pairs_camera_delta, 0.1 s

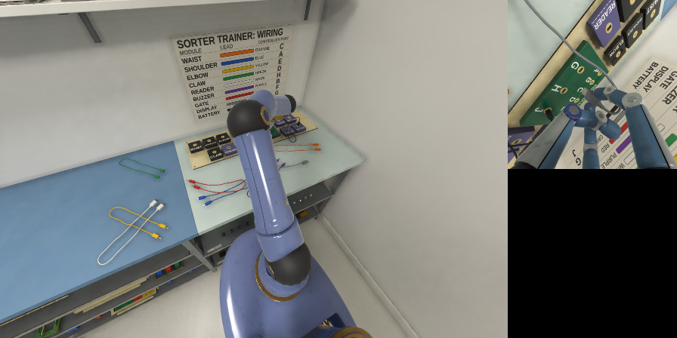R -1 -208 857, -50 13 86, -49 -86 -15, 22, tips 0 28 102, 13 3 144, -14 3 145. Base. Camera 654, 0 -64 -77

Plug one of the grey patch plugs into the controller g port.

position x=-13 y=-2 z=+11 rotation rx=+2.5 ry=+4.5 rz=+8.6 grip=-15 thumb thumb_x=+0 thumb_y=+0 thumb_z=-1 index index_x=-14 index_y=-2 index_z=-7 middle middle_x=+14 middle_y=-1 middle_z=-6 | base forward=+0 left=+0 turn_left=+0.0
